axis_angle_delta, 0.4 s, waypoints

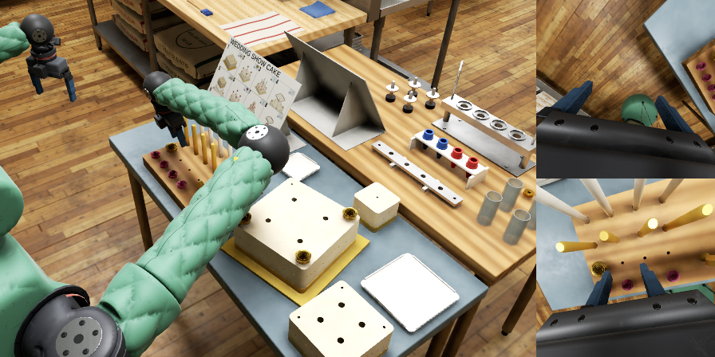R 805 230 140, 19 -8 -98, -35 -94 0, 49. L 641 567 269, 0 0 -100, 26 -97 0, 110. Base. Camera -151 -743 1151, 63 41 -66, 56 -83 1

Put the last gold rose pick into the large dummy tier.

right position: 2.7 6.4 -3.3; rotation: 0.40 -0.13 0.91 0.9
left position: 0.0 0.0 0.0; rotation: 0.04 -0.20 -0.98 0.5
base: 0.0 0.0 0.0
